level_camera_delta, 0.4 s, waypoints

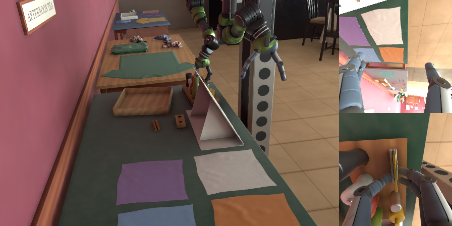R 164 666 1863, 6 100 2, 98 -6 19, 12, tips 0 -15 145, 12 14 146, -12 14 146. L 318 399 1122, -14 89 -44, 99 9 -12, 126, tips 0 75 145, 12 -74 147, -12 -74 147. Base. Camera 743, -3 42 90, 100 7 0

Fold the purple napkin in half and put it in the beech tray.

R500490499500500500503t500498500i500501500m500501500 L500500500500500500500 B500500500
